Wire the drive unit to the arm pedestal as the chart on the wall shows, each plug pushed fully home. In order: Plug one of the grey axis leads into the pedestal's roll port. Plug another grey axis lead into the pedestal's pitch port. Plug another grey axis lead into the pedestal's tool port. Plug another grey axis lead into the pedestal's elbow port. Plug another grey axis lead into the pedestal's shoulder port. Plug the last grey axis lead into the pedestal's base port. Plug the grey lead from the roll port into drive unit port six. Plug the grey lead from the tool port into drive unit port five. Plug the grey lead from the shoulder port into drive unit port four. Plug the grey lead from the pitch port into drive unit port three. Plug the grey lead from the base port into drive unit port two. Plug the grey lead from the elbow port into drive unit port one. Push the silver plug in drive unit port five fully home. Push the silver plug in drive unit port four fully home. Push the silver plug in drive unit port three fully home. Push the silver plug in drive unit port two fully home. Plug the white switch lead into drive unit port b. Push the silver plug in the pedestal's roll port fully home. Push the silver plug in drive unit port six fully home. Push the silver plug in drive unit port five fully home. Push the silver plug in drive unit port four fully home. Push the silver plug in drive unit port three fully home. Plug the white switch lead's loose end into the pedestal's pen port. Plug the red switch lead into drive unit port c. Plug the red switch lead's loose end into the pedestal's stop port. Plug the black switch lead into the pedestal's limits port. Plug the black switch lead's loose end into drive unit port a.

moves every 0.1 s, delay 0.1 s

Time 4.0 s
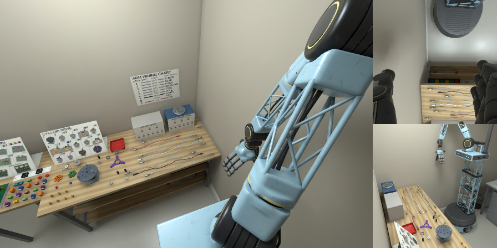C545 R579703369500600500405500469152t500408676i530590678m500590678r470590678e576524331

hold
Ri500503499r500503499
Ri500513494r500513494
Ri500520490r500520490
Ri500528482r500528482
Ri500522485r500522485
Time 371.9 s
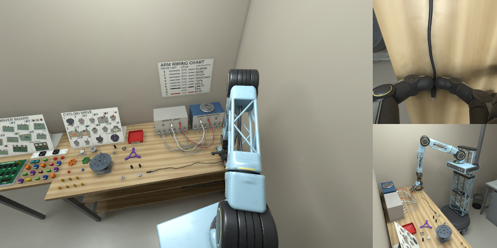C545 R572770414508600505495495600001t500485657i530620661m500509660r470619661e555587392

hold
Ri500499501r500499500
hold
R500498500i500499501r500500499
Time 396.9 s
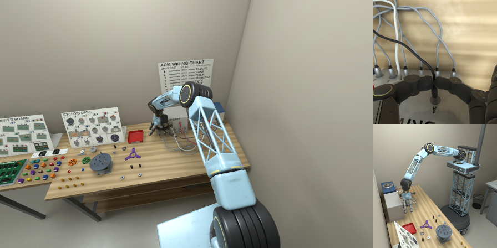C545 R454741470510599508401510489000t500486657i530616665m500509660r470613665e510604395

Ri500504497
R499499502501498500500r500501499
R499498502503493501500r500502499
R498498502504490501500
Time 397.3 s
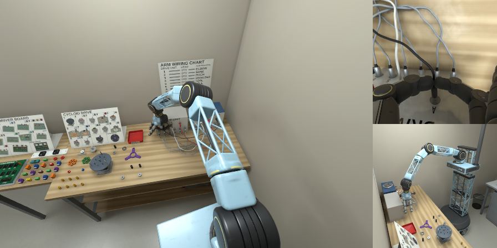C545 R453741470509599509402510485000t500485658i530618663m500509660r470616664e510603394

R499497502504488501500i500502498r500501499
R498498501503490501500m500495497r500503498
hold
hold
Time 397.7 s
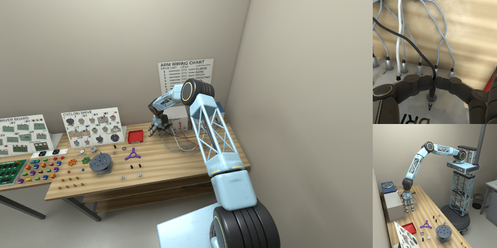C545 R453741471506599514404510473000t500485658i530617664m500508660r470616664e512600394

hold
R500499500t500504498i500505496r500504497
R500500500t500503498m500498498r500504496
R500502499t500500499i500508493m500503500r500505496
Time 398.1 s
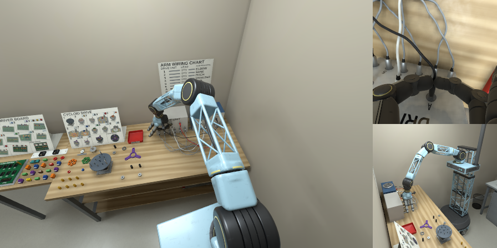C545 R453741471506599514404510473000t500485658i530618663m500508660r470619662e512600394

R500505499t500499499i500505496m500506500r500505496
R500506499t500498500i500504496m500506501
R500506500501500499500
R500504500m500502500r500501499
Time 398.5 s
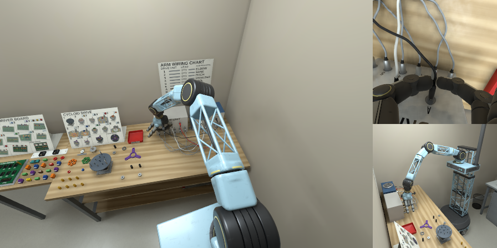C545 R453743470506599515404510473006t500484658i530623658m500514660r470624658e511601394

Rt500499500
hold
hold
hold
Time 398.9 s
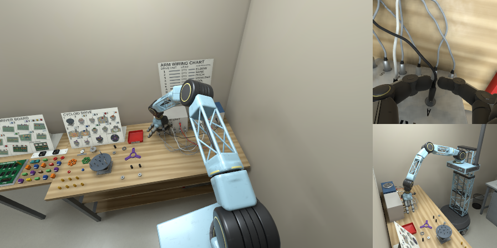C545 R453743470507599515404511473009t500483658i530625657m500515660r470623659e510602394

R499500500m500498500
Rm500495500
R499501500
Rm500495500
Rm500495500
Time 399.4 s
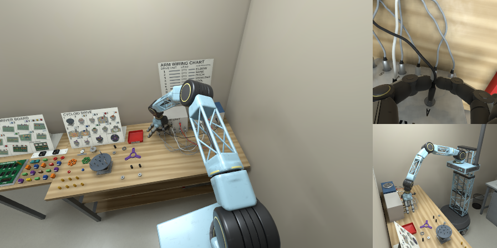C545 R453744471507599515404511473005t500482658i530625657m500511660r470623659e510602394

Rm500495500
R500498502t500503499i500500501m500495498r500501499
R500497503t500511495i500495505m500485491r500498501
R500498506t500518490i500493506m500476482r500495504
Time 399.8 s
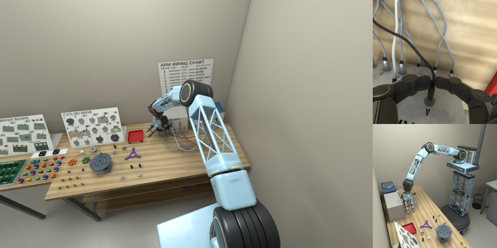C545 R453743471507599515404511473002t500482658i530625657m500508660r470622660e510602394

R499499508t500519489i500491507m500473480r500492506
R498499510i500491507r500493505
R497498512i500492506m500474481r500495503
Ri500492505r500499501
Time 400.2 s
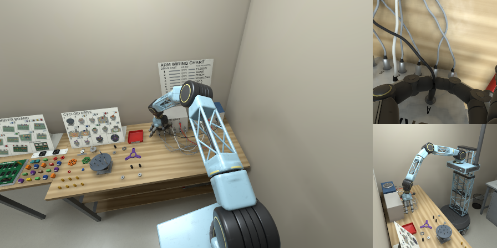C545 R453743472507599515404511473000t500485656i530615665m500507659r470608670e510603395

Ri500492505
Ri500492505r500503498
Ri500492505
Ri500492504
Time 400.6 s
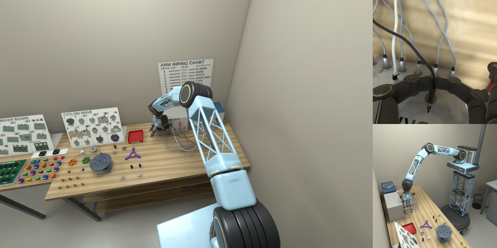C545 R453743473507599515404511474000t500485656i530605671m500507659r470607671e510604395

R498498505t500514492i500497501m500477484r500503498
R499499502t500506497i500510494m500490493r500510493
R499499500t500497501i500516490m500506500r500516488
Rt500493502i500516489m500512501r500512491
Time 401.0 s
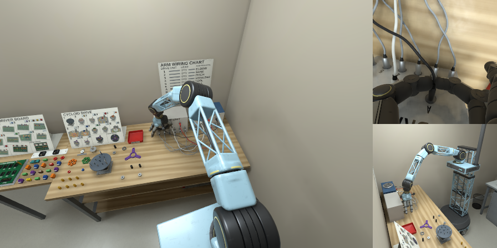C545 R453743473507599516404511474000t500485656i530605671m500508659r470611668e510603394

Rt500493502i500515489m500513501
Rt500493501i500512491r500505495
Rt500496500m500503500r500505496
Rt500499500
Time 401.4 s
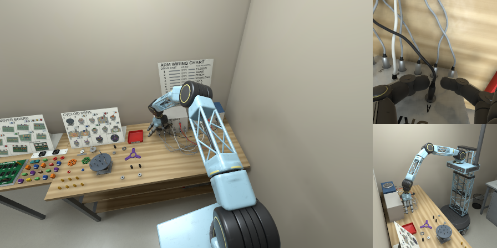C545 R452743473507599515404511473020t500478658i530624658m500521660r470621660e510603394

R501498499t500501500m500499500
R501493498
R501486493
R502480487e509478496
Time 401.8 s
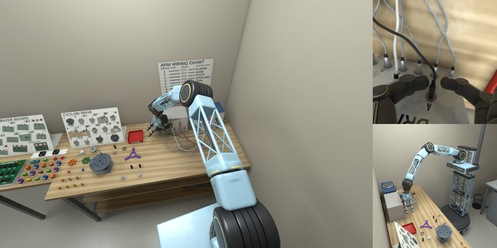C546 R453742472507599515404511473019t500478658i530624658m500520660r470625657e510602394

R503474482e511469493
R505468479502501502500
R508463477504501503500
R514459475505501503500
